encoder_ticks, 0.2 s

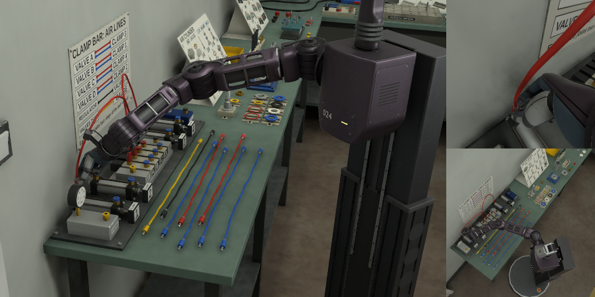R joints 74 39 -98 52 -133 60 -29, 658 -397 107, 61 5 -79, -20 -95 -22, 1, tips 10 29 104, 15 49 105, 5 37 54, -8 33 49, -17 32 45. Torso joints 770. Base. Camera 1131 990 924, -50 -74 -45, -84 55 3
2893,2495,938,2636,539,2732,1713,1,10,29,104,15,49,105,5,37,54,-8,33,49,-17,32,45,770,0,0,2048

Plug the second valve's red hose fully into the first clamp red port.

2887,2489,938,2624,539,2725,1712,1,13,48,97,16,31,97,5,37,54,-8,34,49,-17,32,45,770,0,0,2048
